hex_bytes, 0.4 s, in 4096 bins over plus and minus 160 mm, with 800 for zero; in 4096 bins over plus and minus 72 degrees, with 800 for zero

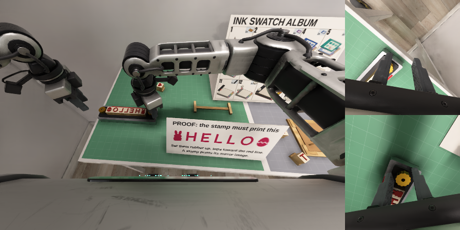R -79 371 241, 0 100 0, 54 0 -84, 34. L -327 339 256, 0 100 0, -44 0 90, 36. Base. Head 0 59. Camera 420, 0 86 52, 100 0 0

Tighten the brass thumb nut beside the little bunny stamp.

8008008008018007F8BAE800800800800800800ABD800800800800800
